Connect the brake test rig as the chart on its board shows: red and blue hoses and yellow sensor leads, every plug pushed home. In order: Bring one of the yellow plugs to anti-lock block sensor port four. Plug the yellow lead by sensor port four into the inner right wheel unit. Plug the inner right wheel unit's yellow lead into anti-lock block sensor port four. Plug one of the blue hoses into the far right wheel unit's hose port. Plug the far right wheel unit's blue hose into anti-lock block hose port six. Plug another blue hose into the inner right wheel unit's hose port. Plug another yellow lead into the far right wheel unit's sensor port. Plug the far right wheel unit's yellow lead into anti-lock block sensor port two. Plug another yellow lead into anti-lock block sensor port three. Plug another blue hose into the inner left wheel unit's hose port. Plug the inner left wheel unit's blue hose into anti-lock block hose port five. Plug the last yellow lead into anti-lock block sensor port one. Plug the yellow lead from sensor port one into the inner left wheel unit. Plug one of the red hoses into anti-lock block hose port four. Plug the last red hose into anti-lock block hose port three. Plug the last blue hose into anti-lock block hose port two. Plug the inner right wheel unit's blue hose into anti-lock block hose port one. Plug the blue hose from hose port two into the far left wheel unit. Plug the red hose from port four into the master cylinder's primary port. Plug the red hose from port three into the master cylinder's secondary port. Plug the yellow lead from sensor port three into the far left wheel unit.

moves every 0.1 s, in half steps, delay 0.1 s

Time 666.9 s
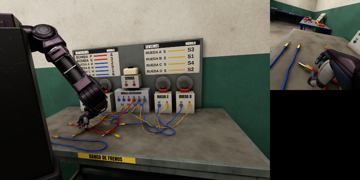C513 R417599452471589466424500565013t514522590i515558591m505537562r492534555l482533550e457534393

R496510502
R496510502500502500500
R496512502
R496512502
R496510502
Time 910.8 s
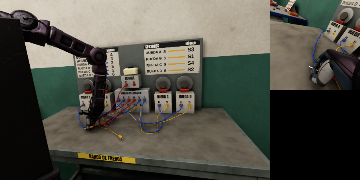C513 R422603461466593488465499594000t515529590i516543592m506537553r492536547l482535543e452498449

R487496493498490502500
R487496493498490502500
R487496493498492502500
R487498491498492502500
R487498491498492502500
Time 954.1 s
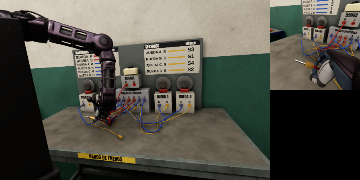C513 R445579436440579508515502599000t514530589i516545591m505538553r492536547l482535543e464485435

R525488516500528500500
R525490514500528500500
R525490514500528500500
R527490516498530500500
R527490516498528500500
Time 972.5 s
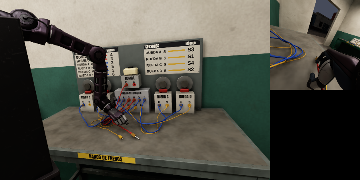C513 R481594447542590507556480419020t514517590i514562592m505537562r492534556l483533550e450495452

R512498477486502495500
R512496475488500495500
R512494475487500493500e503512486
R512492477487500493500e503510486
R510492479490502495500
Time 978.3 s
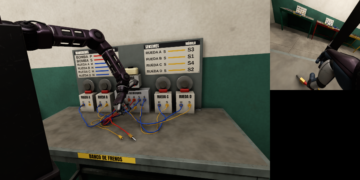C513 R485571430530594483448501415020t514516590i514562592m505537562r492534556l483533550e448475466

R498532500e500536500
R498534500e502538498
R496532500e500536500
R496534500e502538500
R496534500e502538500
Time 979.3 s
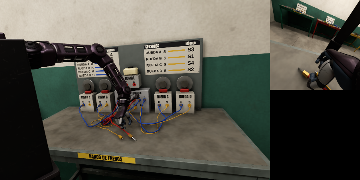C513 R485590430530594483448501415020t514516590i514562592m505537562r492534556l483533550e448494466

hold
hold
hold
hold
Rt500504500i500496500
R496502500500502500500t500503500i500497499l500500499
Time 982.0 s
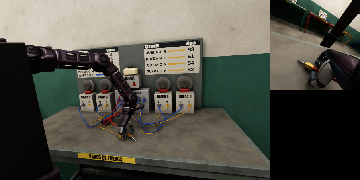C513 R485602431518597484434500425014t514521591i514558591m505536562r492534555l482533550e454506458

R498498502504504502500
R500496502506506503500
R500496502504506506500
R500498504504506504500
R498498504504504504500
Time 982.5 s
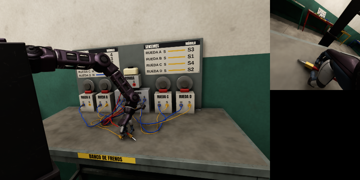C513 R485601432514598487431500428014t514521591i514558591m505536562r492534555l482533550e454506457

R496498502504504504500
R496498502502502502500
R498498500
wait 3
R498500498
hold
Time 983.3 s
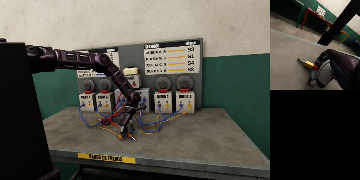C513 R485601432512599489429501429014t514521591i514558591m505536562r492534555l482533550e455506457

hold
hold
R498498498
R500498498
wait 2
R498498498
hold
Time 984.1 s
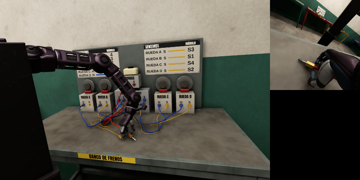C513 R486601432512599489429501429014t514521591i514558591m505536562r492534555l482533550e455507456

hold
Rt501505500i501496501
hold
Ri500495500
Ri500495500
Rt500501500i500495500
Rt500497500i501495500
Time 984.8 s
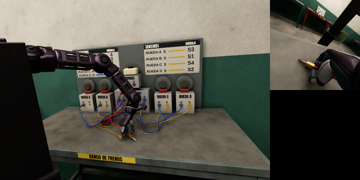C513 R486601432512599489429501429007t515525591i515553592m505536562r492534555l482533550e455507456

Ri501495500
Ri501495500
Ri500495500
Rt500500499
Rt500506498i500496497l500500499
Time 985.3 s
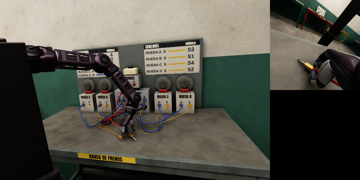C513 R486601432512599489429501429006t515523591i516546592m505536562r492534555l482533550e455507456

Rt501512495i502492494m500500498r500500498l500500498
Rt501517493i503488491m500500497
Ri503487491r500500497l501500498
Rt502516492i504485490m500500497l501500498
Ri503485490m500500497r499500498
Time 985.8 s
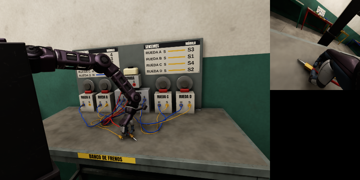C513 R486601432512599489429501429003t514525591i516546592m505536559r492534553l482533548e455507456

Rr499500498l500500498
hold
Ri503486490m500500497r500500498l500500498
hold
Rt502516490r500501498l500500498
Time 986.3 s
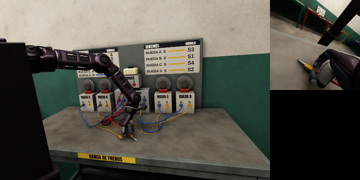C513 R486601432512599489429501429004t514525592i516545592m505537556r491534551l482533546e455507456

hold
Rm500501499r500501498l500501499
hold
hold
hold
Rt501509496i501492496
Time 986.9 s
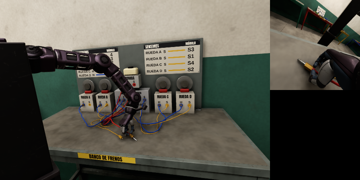C513 R486601432512599489429501429004t514525592i516545592m505538553r492535548l482534544e455507456

Rt500499500i500499500
Rt500498500i500502500
Rt500495500i500504500
Rt500492500i499513499m500500502r500500502l500500501
Rt500497499i499510499m500500505r500498503
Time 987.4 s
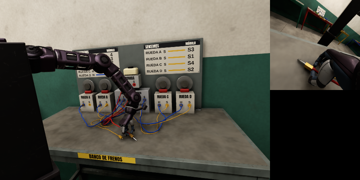C513 R486601432512599489429501429008t514522592i515548592m505538553r492535548l482534544e455507456

Rt500501499r500499505l500499504
Rm500500505
Rm500499504r500500502
Rm500499504r500500502
Rt500501500l500500501
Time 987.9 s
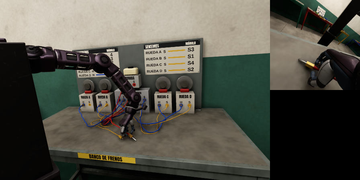C513 R486601432512599489429501429013t514521591i515557591m505537560r492534553l482533548e455507456

Rr500500502l501500502
hold
R496498500
R494500501l500500501
R492502503
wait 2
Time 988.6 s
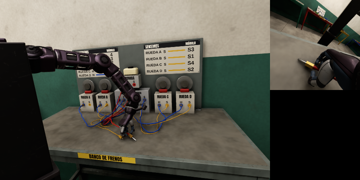C513 R485602432512599489429501429012t514522591i515557591m505536562r492533555l482533550e455507456

hold
R496498502
R496500504
R496500504
hold
hold
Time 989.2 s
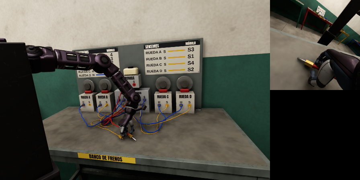C513 R485602433512599489429501429012t514522591i515557591m505536562r492533555l482533550e455507456

Rt500505499i500495500
hold
Rt500504500
Rt500502500i500495500
Ri500495500
Rt500502500
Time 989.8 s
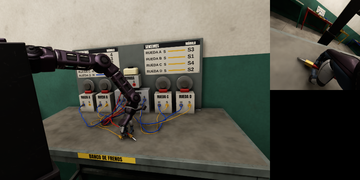C513 R485602433512599489429501429005t514527590i515551592m505536562r492533555l482533550e455507456

Rt500502500i500495500
Rt501503500i501495500
Rt501501499i501497499
Rt501506497i501495496m500500498r500501498l500500498
Rt501512494i502489493m500500497r500500497
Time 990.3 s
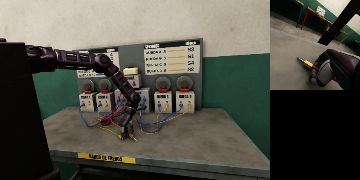C513 R485602433512599489429501429001t514528591i515547593m505536562r492533555l482533550e455507456

Rl501500498
Rm500500497r500500498l501500498
Rt501512495m500500497r500500498
Rt501512494i502489493r500500498l500500498
Rm500500497r500500498l500500498
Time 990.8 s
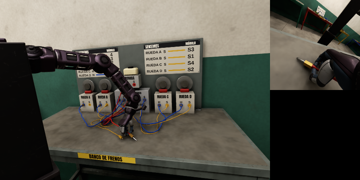C513 R485602433512599489429501429000t515529590i516545591m506537558r492534552l483533547e455507456

Rt501513494i502488493r500500498
Rt501513493m500500497r500500498l500500498
Ri502488492r500501498
Rt502513493i503487492m500501498l500501498
hold
Rt502514492r499501499
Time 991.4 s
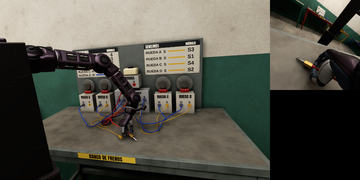C513 R485602433512599489429501429000t515529590i516546592m506537554r492534548l482533544e455507456

hold
Ri503486491l500501499
Rt502515492r500501499
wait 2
Rt502513493i503488492r500500501l500500501
Rt501505497i501497497m500499504r500500503l501498502
Rt500497499i499507499m500501506r500498507l501499504
Rt500493501i499510500m500499508r500499505l501498506
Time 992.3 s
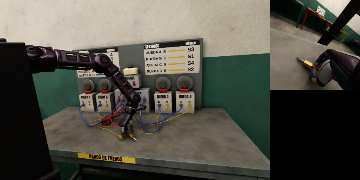C513 R485602433512599489429501429000t515529590i516546592m506537555r492535549l482534544e455507456

Rt500492501i499510500m500500506r500499502
Rt500495501m500500502r500500502
Ri500502500m500500502
Rl500500501
Rr500500502
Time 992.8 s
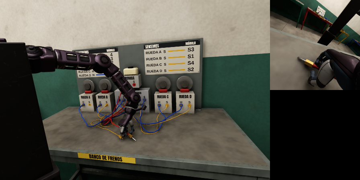C513 R485602433512599489429501429012t515522591i515557591m506537562r492534554l483532549e455507456

R498496498
hold
R500496498t500501500
R500496498
hold
hold
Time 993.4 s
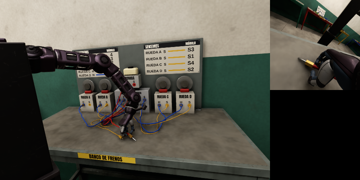C513 R485601433512599489429501429011t515523591i515556591m506537563r492534556l482532550e455507456

hold
R496498498
R496498496
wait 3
Rt500504500i500495501
hold
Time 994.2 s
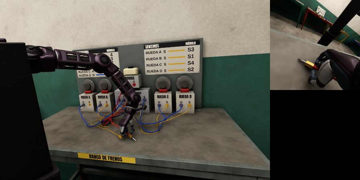C513 R485601432512599489429501429011t515523591i515556591m506537563r492534556l482532550e455507456

Ri500495500
Rt500502500i501494500
Rt500502500i501494500
Rt500497500i501495500
hold
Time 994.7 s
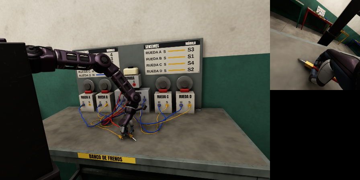C513 R485601432512599489429501429003t515527591i515549592m506537563r492534556l482532550e455507456

Rt501503498i501495497m500500499r500500499
Rt501509496i502492495m500500497r500500497l500500498
Rt500508497i501494496
Ri500494497m500500497l501500498
Rt500507497m500500497r500500498l501500498
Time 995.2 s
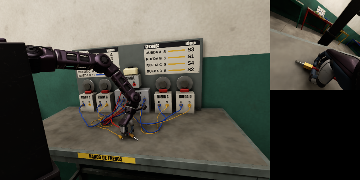C513 R485601432512599489429501429001t515527590i518545591m506537560r492534553l482533549e455507456

Rr500500498
Rm500500497r500500498l500500498
hold
Rm500500497r500500498l500500498
hold
hold
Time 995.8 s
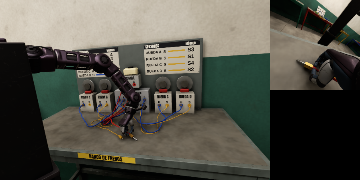C513 R485601432512599489429501429001t514528590i516545592m506537555r492534550l483533545e455507456

Rm500501498r500501498l500501499
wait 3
Rt501503499i501497498
Rt500499500i500499500
Rt500498500i500502500
Rt499495500i499505500
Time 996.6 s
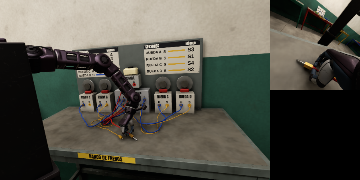C513 R485601432512599489429501429002t515527590i516545592m506538553r492535548l482534544e455507456

Rt500493501i499511499m500499503r500500502l500500501
Rt500495500m500499506l500500503
Rt501500500i499506500m500498506r500499505l500499502
Rt500502499m500500505l500499504
Rm499500504r500500502
